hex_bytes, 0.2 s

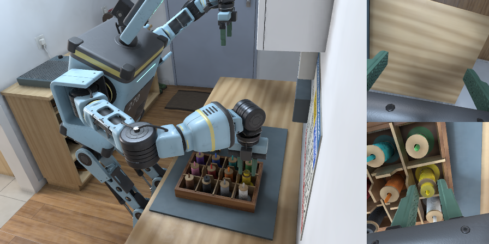R 140 667 707, 0 100 -1, 95 0 -31, 29. L 152 442 1326, 0 100 0, 33 0 94, 110. Base. Camera 751, -5 55 83, 100 9 0

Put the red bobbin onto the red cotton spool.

800800800800800800B10800800800800800800000800800800
